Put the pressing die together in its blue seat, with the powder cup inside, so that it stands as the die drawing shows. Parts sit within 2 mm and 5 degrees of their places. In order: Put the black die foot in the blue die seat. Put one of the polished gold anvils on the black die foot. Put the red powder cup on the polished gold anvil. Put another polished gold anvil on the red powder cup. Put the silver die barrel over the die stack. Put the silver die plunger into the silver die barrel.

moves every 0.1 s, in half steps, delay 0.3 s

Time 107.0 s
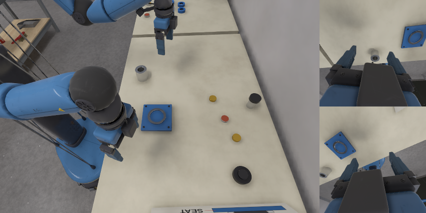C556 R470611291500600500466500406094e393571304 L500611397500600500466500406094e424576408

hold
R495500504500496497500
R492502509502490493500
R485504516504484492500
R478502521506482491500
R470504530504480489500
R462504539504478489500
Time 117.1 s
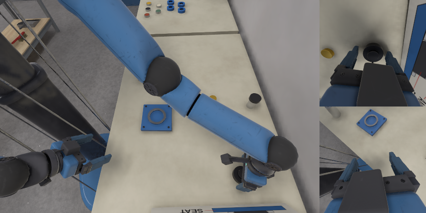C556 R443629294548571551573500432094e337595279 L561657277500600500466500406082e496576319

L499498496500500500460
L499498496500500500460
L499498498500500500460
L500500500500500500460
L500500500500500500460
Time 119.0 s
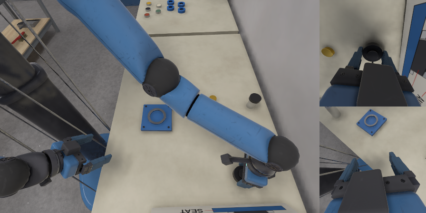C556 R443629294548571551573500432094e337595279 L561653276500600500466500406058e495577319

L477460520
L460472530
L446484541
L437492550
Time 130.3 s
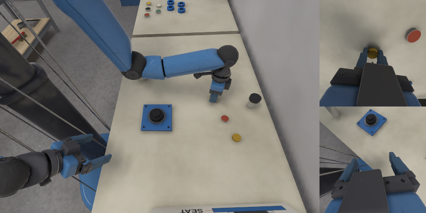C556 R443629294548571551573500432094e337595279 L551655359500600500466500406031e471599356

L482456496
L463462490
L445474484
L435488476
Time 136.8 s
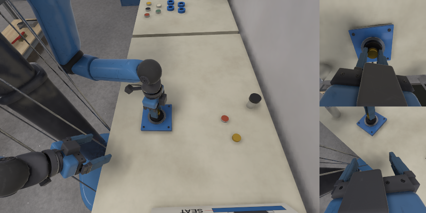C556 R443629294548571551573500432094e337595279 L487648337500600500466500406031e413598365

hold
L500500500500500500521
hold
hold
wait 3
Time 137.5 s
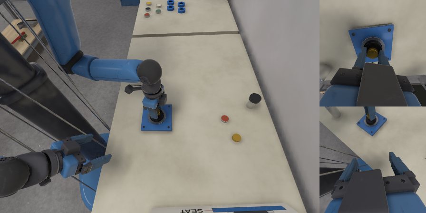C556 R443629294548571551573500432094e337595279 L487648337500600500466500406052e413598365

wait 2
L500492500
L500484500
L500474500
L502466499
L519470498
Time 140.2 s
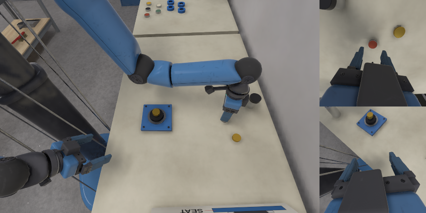C556 R443629294548571551573500432094e337595279 L558650332500600500466500406052e480595347

L499516498
L499508498
hold
hold
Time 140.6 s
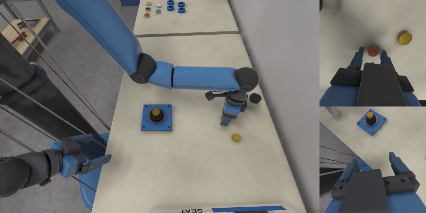C556 R443629294548571551573500432094e337595279 L559657332500600500466500406052e480595347

hold
L500498500
L500496500500500500497
hold
hold
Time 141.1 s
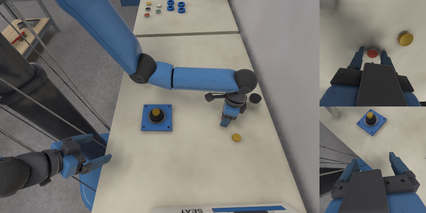C556 R443629294548571551573500432094e337595279 L558658332500600500466500406052e480595347

L500500500500500500497
hold
L502498499500500500497
hold
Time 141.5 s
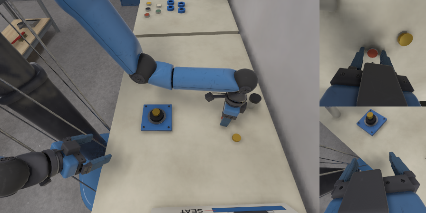C556 R443629294548571551573500432094e337595279 L558658332500600500466500406046e480595347

L500500500500500500497
hold
L498500501500500500497
hold
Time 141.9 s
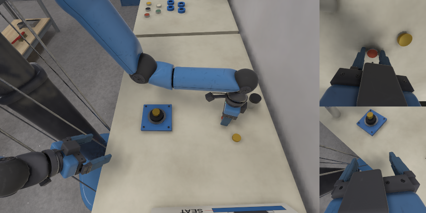C556 R443629294548571551573500432094e337595279 L559657332500600500466500406040e480595347

L500500500500500500497
hold
L500498500500500500497
L500498500
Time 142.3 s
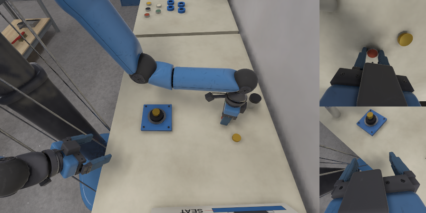C556 R443629294548571551573500432094e337595279 L559658332500600500466500406034e480595347

L500500500500500500497
hold
L500498500500500500497
hold
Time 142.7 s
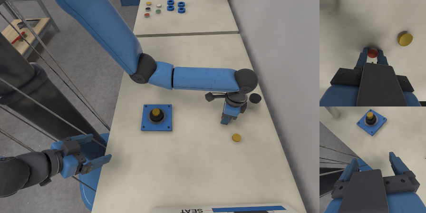C556 R443629294548571551573500432094e337595279 L559658332500600500466500406031e480595347

hold
L500500500
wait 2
L500492500
L500486500
L500480500
L499474498
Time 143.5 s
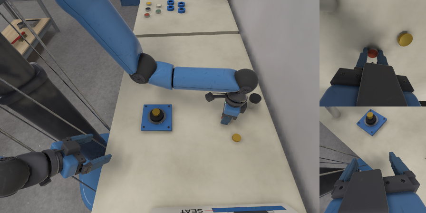C556 R443629294548571551573500432094e337595279 L559657332500600500466500406031e480595347

L499466498
L497462500
L493458500
L483456500
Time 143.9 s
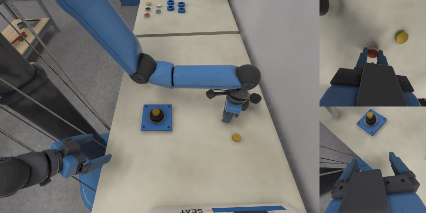C556 R443629294548571551573500432094e337595279 L559651332500600500466500406031e480595347

L462462503
L446474505
L436486505
L434494505
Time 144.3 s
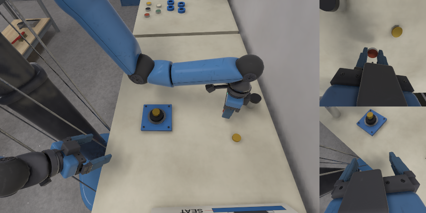C556 R443629294548571551573500432094e337595279 L554642332500600500466500406031e477596348

L434498505
L432498506
L429498506
L429496506
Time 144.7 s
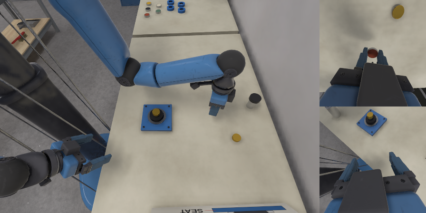C556 R443629294548571551573500432094e337595279 L542640333501600500466500406031e467600349

L431496504
L431498504
L428498504
L425498504
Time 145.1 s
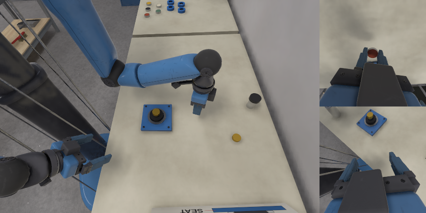C556 R443629294548571551573500432094e337595279 L525639335501600500466500406031e450603352

L426498505
L428496507
L432496506
L437498502
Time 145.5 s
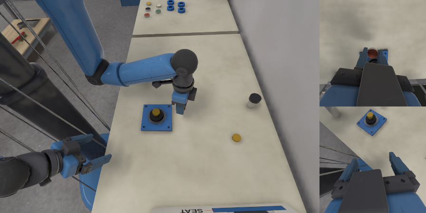C556 R443629294548571551573500432094e337595279 L509639336500600500466500406031e435603356

L443500500
L448502501
L457508502
L466514501
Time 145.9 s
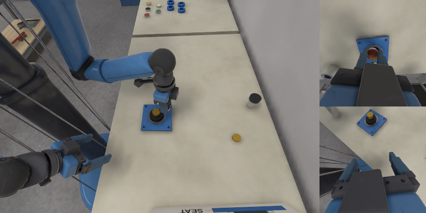C556 R443629294548571551573500432094e337595279 L495638336500600500466500406031e422601361

L478518501
L491520502
L498518501
L500512500
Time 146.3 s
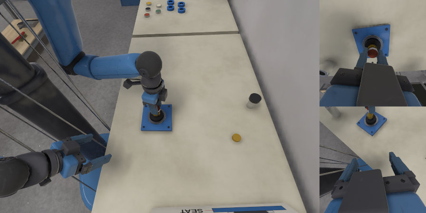C556 R443629294548571551573500432094e337595279 L487641337500600500466500406031e414598365

hold
hold
hold
hold
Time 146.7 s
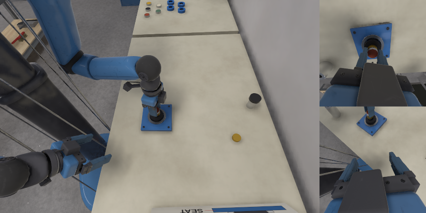C556 R443629294548571551573500432094e337595279 L487644337500600500466500406031e413598366

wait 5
L501500502
L503502500
L503504500
hold
hold
hold
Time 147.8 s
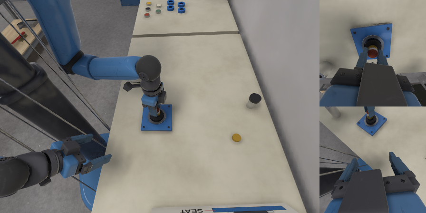C556 R443629294548571551573500432094e337595279 L487644337500600500466500406031e414598365

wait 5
L500502500
L499502498
hold
hold
hold
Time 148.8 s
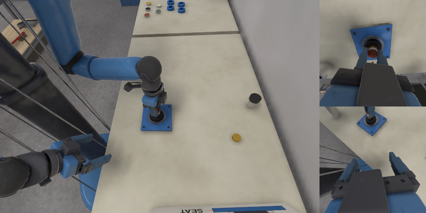C556 R443629294548571551573500432094e337595279 L487645337500600500466500406031e413598365

hold
hold
L498500501
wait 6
L500500500500500500521
hold
hold
hold
hold
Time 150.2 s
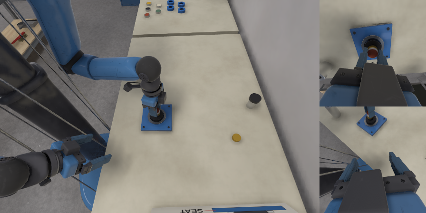C556 R443629294548571551573500432094e337595279 L487645337500600500466500406031e413598365

hold
hold
hold
L497492500
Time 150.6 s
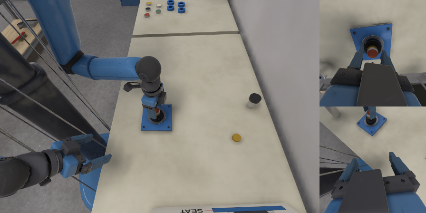C556 R443629294548571551573500432094e337595279 L487645337500600500466500406052e413598366

L497484500
L500476500
L506472498
L519474496
L534480492
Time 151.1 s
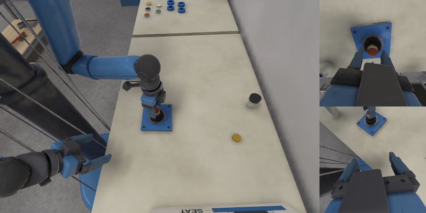C556 R443629294548571551573500432094e337595279 L487642337500600500466500406052e413598366

L549492486
L560504480
L570508477
L576506475
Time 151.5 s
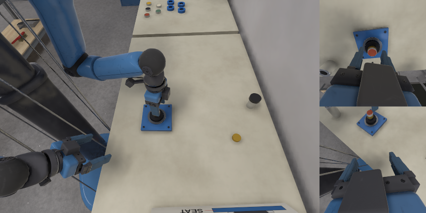C556 R443629294548571551573499432094e337595279 L493638335500600500466500406052e421601362

L580506473
L581506474
L584506475
L587506472
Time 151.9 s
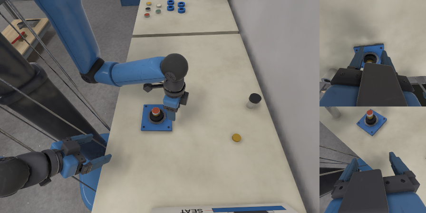C556 R443629294548571551573500432094e337595279 L510639329500600500466500406052e438603356

L587506472
L585506474
L581506472
L577504470
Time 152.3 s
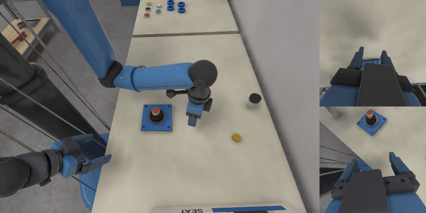C556 R443629294548571551573500432094e337595279 L529641324500600500466500406052e456602349

L578502471
L581502472
L580504473
L574508475
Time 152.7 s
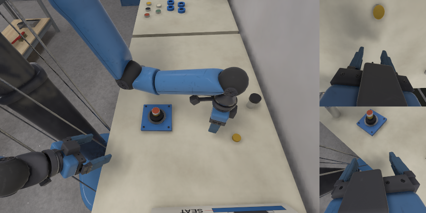C556 R443629294548571551573500432094e337595279 L546642317500600500466500406052e473597344

L560520480
L544532485
L524542492
L510544497
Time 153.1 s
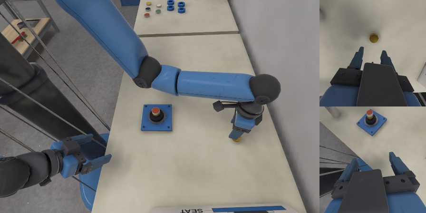C556 R443629294548571551573500432094e337595279 L562645312500600500466500406052e487590338

L503538500
L500530503
L497522502
L498514501
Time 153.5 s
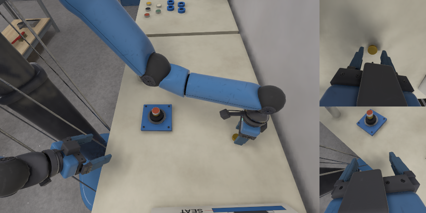C556 R443629294548571551573500432094e337595279 L566654311500600500466500406052e491587337

L497506500
hold
L500500500
hold
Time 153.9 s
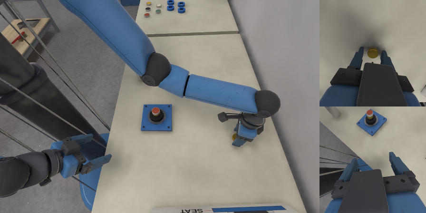C556 R443629294548571551573500432094e337595279 L566657311500600500466500406052e491587337

hold
L498500501500500500494
hold
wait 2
L500500500500500500494
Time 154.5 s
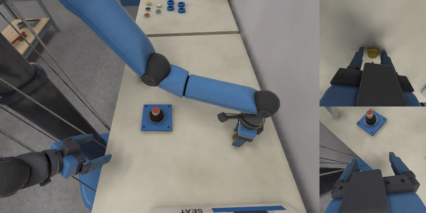C556 R443629294548571551573500432094e337595279 L566658311500600500466500406052e491587337

hold
L500498500500500500494
hold
L500500500500500500494
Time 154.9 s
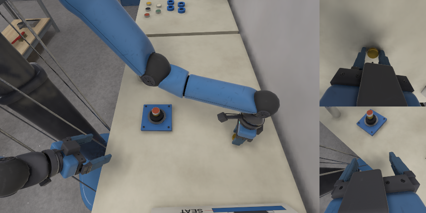C556 R443629294548571551573500432094e337595279 L566658311500600500466500406040e491587337

hold
L500500500500500500494
hold
hold
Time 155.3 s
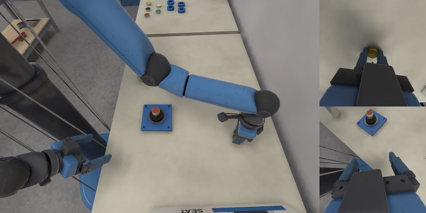C556 R443629294548571551573500432094e337595279 L566657311500600500466500406031e491587337

hold
L500492500
L500484500
L500474500
L500468500
L500458500
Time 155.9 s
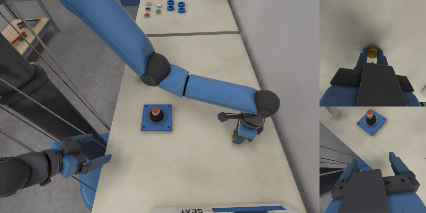C556 R443629294548571551573500432094e337595279 L566657311500600500466500406031e491587337

L497452500
L488450501
L476450505
L457460512
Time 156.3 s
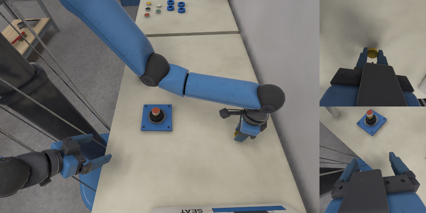C556 R443629294548571551573500432094e337595279 L566649311500600500466500406031e490588338

L439472518
L428484521
L424490522
L421494522
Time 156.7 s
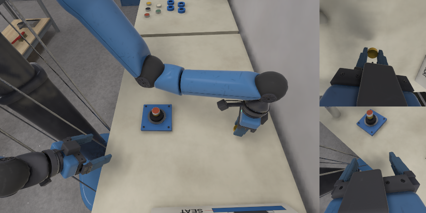C556 R443629294548571552573500432094e337595279 L559639313500600500466500406031e482593340

L421496524
L422498529
L423498530
L424498529
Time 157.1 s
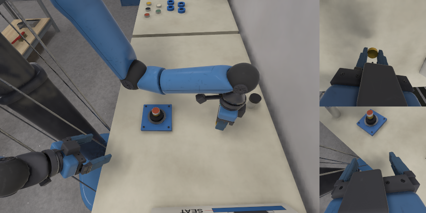C556 R443629294548571551573500432094e337595279 L544637317501600500466500406031e471598344

L425498526
L424498525500500500500
L424498522
L424498525
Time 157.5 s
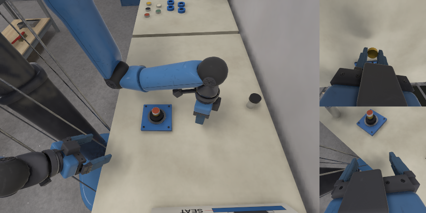C556 R443629294548571551573500432094e337595279 L525636324501600500466500406031e452603351

L425498526
L428496524
L433494520
L437494520
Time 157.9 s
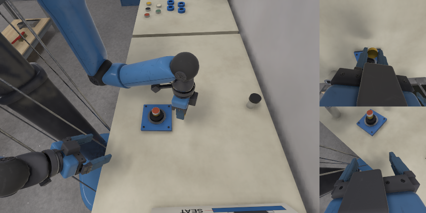C556 R443629294548571552573500432094e337595279 L508636330501600500466500406031e435603357

L443496518
L453504518
L464512515
L479520508
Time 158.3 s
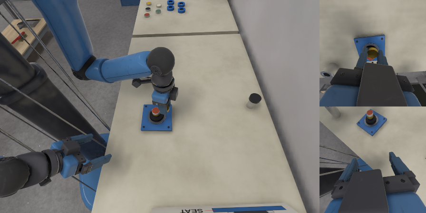C556 R443629294548571551573500432094e337595279 L494635334501600500466500406031e421600363

L492524503
L500520500
L503514500
hold
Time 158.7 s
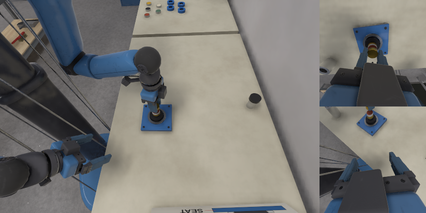C556 R443629294548571551573500432094e337595279 L487637337501600500466500406031e415598365

hold
hold
hold
L500500500
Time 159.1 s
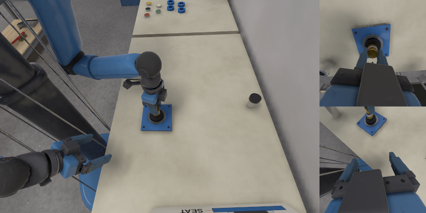C556 R443629294548571551573500432094e337595279 L488641337501600500466500406031e414598365

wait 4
L498502501
hold
L497504500
L497504500
